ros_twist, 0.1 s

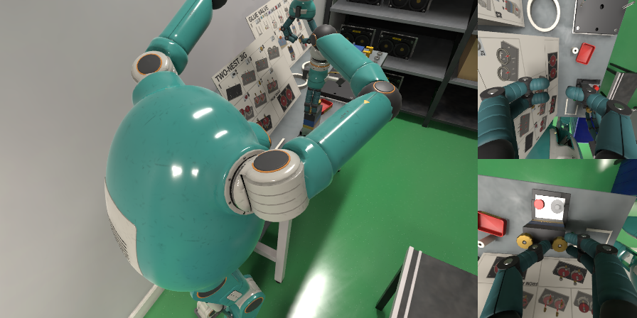R 478 70 989, -1 1 -100, -85 -53 0, 22, tips 0 -19 145, 12 19 146, -12 21 147. L 588 263 1110, -2 0 -100, 37 -93 0, 22, tips 0 20 129, 12 -19 130, -12 -19 130. Base. Camera -222 -502 1619, 40 59 -70, 80 -60 -4

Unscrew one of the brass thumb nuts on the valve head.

right_twist: {linear: {x: -0.001, y: -0.002, z: 0.013}, angular: {x: -0.03, y: 0.05, z: -2.05}}
right_gripper: {position: 0.030}
right_thumb: {thumb_x: 0.000, thumb_y: 0.000, thumb_z: 0.000}
right_index: {index_x: 0.000, index_y: 0.000, index_z: 0.000}
right_middle: {middle_x: 0.000, middle_y: 0.012, middle_z: 0.001}
left_twist: {linear: {x: 0.000, y: 0.000, z: 0.000}, angular: {x: 0.00, y: 0.00, z: 0.00}}
left_gripper: {position: 0.022}
left_thumb: {thumb_x: 0.000, thumb_y: 0.000, thumb_z: 0.000}
left_index: {index_x: 0.000, index_y: 0.000, index_z: 0.000}
left_middle: {middle_x: 0.000, middle_y: 0.000, middle_z: 0.000}
cmd_vel: {linear: {x: 0.000, y: 0.000}, angular: {z: 0.00}}
